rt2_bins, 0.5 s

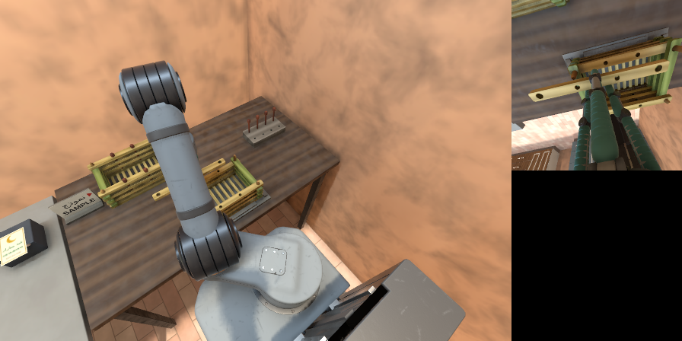R 533 26 152, 0 0 -100, 49 -87 0, 35. Base. Camera -1 125 862, 48 -35 -80, -59 -80 0

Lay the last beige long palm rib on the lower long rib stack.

0 146 75 130 128 127 130 203 128 128 128
